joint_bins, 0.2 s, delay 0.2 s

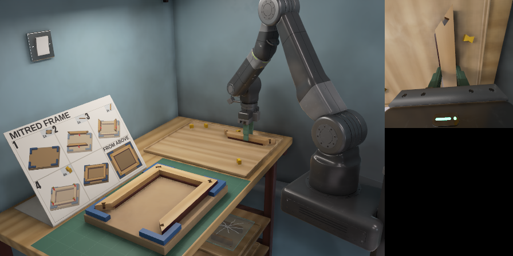R joints 10 45 94 0 41 -24, 511 -143 847, 0 0 -100, 24 -97 0, 33. Torso joints 455. Base. Camera -390 1015 1470, 68 -63 -37, -69 -72 -3

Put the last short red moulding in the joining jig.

128 122 127 128 135 128 54 128 128 128 128
